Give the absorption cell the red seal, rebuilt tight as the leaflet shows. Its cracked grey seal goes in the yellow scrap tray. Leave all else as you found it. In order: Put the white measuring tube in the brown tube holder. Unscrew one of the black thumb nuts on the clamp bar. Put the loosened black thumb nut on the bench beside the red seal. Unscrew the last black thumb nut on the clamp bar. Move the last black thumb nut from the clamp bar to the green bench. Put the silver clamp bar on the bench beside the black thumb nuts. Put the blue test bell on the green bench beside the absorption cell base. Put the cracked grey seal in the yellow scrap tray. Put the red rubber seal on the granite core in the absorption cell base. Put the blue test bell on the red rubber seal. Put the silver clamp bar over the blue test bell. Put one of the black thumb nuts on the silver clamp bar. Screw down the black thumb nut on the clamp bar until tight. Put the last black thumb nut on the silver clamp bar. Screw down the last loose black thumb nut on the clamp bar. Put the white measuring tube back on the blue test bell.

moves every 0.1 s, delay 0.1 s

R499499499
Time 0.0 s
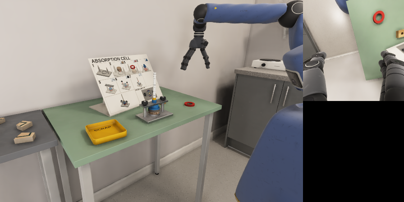C519 R572542541500600500406500466152t500408677i515590678m485590678e669471485

R499498499
R500495499e498497501
R500491498e499493502
R500487498e499489503
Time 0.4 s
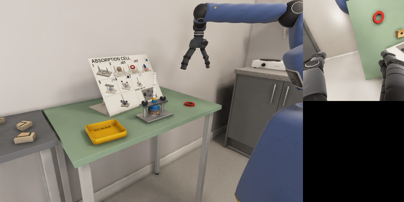C519 R572540541500600500406500466152t500408677i515590678m485590678e669470484

R499485498e499486502
R499481499e498482501
R499477499e497480500
R499473499e495478498
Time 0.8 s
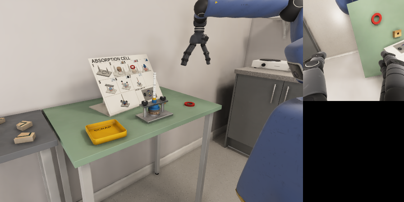C519 R572534541500600500406500466152t500408677i515590678m485590678e669464484

R500472498e495478497
R500475498e497479499
R500478499e498480502
R499479499e498480502
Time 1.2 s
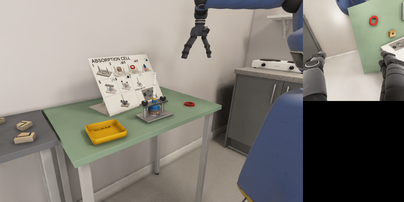C519 R573523541500600500406500466152t500408677i515590678m485590678e668454483

R499478499e498480502
R499477498e498480501
R499478498e498480502
R499477498e498480501
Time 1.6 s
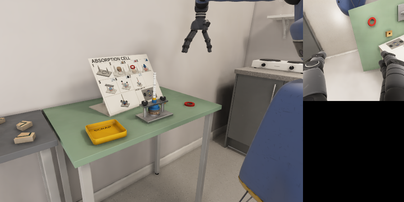C519 R572514541500600500406500466152t500408677i515590678m485590678e668445483

R500478499e498480502
R500476499e498479501
R499478498e498479502
R499477498e498479501
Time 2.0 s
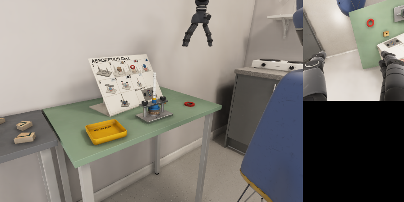C519 R573505541500600500406500466152t500408677i515590678m485590678e668436483

R499477498e498480502
R500477499e498480502
R500479499e499480502
R499479499e499480502
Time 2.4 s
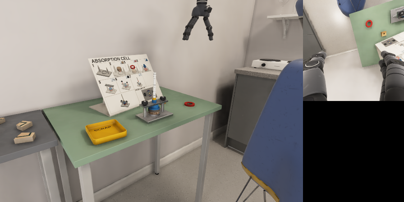C519 R573496541500600500406500466152t500408677i515590678m485590678e668427483

R499477498e498480501
R499477498e498480502
R499477498e498480501
R499478498e498480502
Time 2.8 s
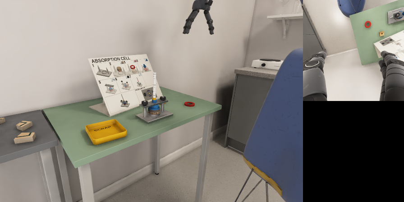C519 R572487541500600500406500466152t500408677i515590678m485590678e668418483

R500478498e498480502
R500478499e498480502
R499478499e498480501
R499478498e498480502
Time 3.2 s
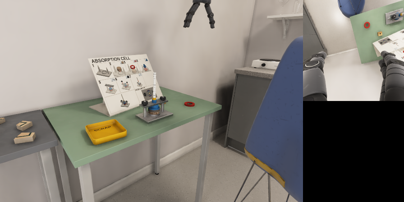C519 R573478541500600500406500466152t500408677i515590678m485590678e668410483

R499477498e498480501
R499477498e498480501
R499478498e498480502
R500478498e498480503
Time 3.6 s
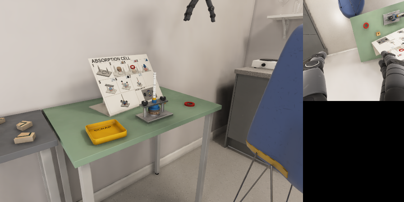C519 R572469541500600500406500466152t500408677i515590678m485590678e668401483

R500477499e498480501
R499478498e498480501
R499480498e499481504
R499484498e502482508
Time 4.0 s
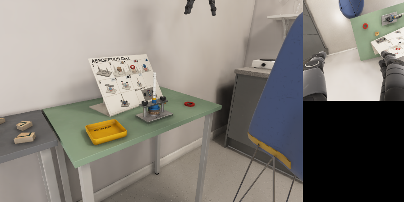C519 R572461541500600500406500466152t500408677i515590678m485590678e668392483

R499488499e501486507
R500492498e499492504
hold
R499497498
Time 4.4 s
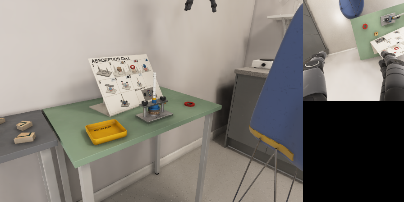C519 R573457541500600500406500466152t500408677i515590678m485590678e669385485

hold
hold
hold
B499501503
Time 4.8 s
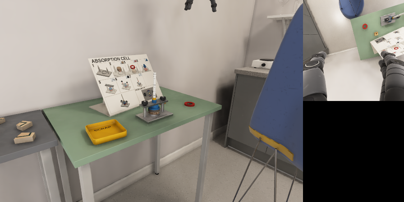C519 R572456541500600500406500466152t500408677i515590678m485590678e669385485

B495506512
B489513527
B483520542
B477526555
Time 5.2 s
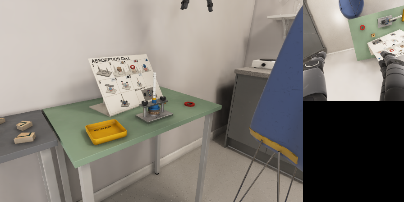C519 R563456533500600499408499461152t500408677i515590678m485590678e664385482

B473530565
B470533572
B468535576
B468535575
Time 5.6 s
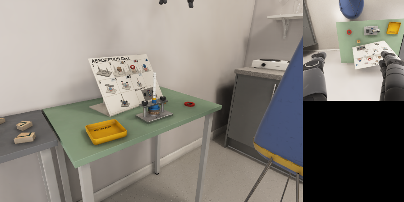C519 R528456498500600500417500444152t500408677i515590678m485590678e639385468

B469533572
B473530565
B477526554
B483520541
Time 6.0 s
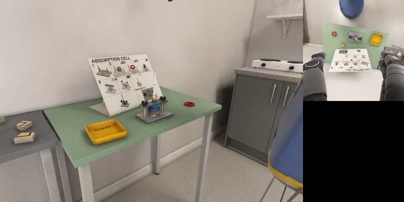C519 R504456459501600500428500430152t500408677i515590678m485590678e615385448

B489513527
hold
hold
hold
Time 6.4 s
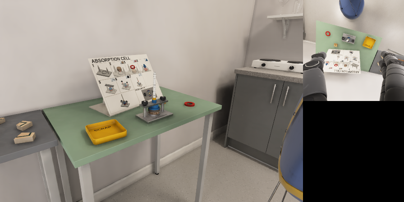C519 R494456439501600500434501425152t500408677i515590678m485590678e606385438

hold
hold
hold
hold
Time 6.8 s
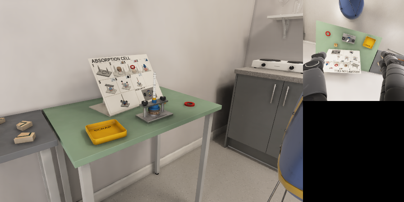C519 R494456441500600500434500425152t500408677i515590678m485590678e606385438

hold
R501502499t500501500i500499500m500499500
R502515500500501500500t500509500i500491500m500491500e504502513
R504530503500502500500t500512500i500488500m500488500e510503522
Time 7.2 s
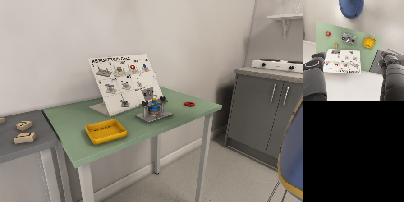C519 R495457441500600500434500425152t500409677i515589678m485589678e607385439

R507543505500503500500t500511500i500489500m500489500e511507533
R508549506500504501500t500509499i500490499m500490499e507515544
R508552505500504501500t500507500i500489500m500489500e504521550
R509552506500504501500t500506500i500489500m500489500e501524548
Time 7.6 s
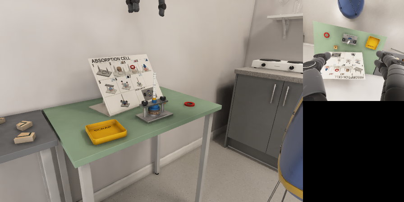C519 R497476444501600500430501428128t500423677i515574678m485574678e611388451

R508551505500504500500t500506500i500488500m500488500e499524543
R508551505499504500500t500507500i500489500m500489500e497524539
R508551504499504500500t500507500i500489500m500489500e496525537
R508552505500504501500t500508500i500488500m500488500e496526535
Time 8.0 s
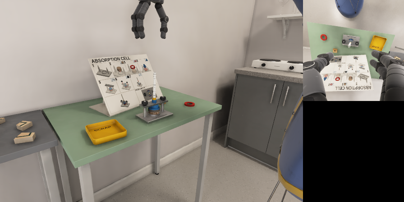C519 R501498447501600500426500432106t500431677i515560678m485560678e610397468

R508552506500504501500t500508500i500488500m500488500e495526532
R508550507500503500500t500509500i500488500m500488500e493530534
R507542506500503500500t500509500i500488500m500488500e492530531
R505532505t500510500i500488500m500488500e495523522
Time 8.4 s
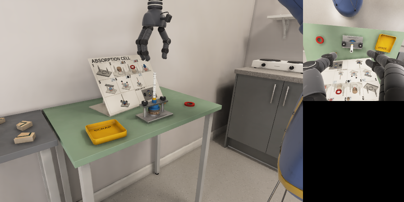C519 R503517449500600500423500436086t500440677i515548678m485548678e608408481

R503516502t500509500i500488500m500488500e498512511
Rt500511500i500489500m500489500e499505505
R500498498t500511500i500494500m500494500
R500499498500501500500t500512500i500496500m500496500
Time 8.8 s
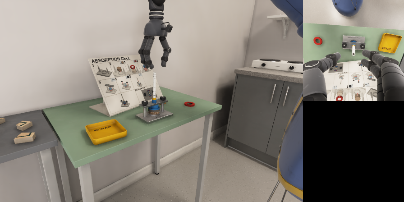C519 R505526451500600500422500437057t500453677i515533678m485533678e607413487

Rt500512500
R500499499500500500500t500504499i500496499m500496499
Rt500514496i500488497m500488497
R499500499t500505499i500498499m500498499
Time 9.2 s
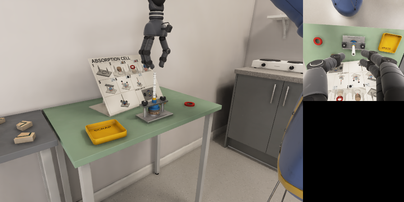C519 R505526451500600500422500438042t500464677i515529678m485529678e607414487

R497509503t500514497i500492498m500492498
R496521507t500497502i500507502m500507502
R497537506e488519512
R499545503e486522513
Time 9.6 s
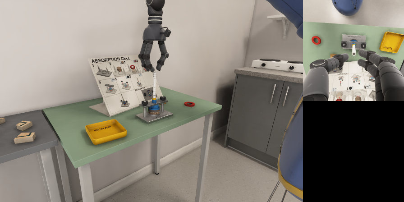C519 R503532453500600500422500438030t500473675i515525677m485525677e605416488

R500542500i500503500m500503500e487522512
R500532500t500504500i500495500m500495500
R501517499t500509500i500492500m500492500
R501506498t500509497i500493498m500493498
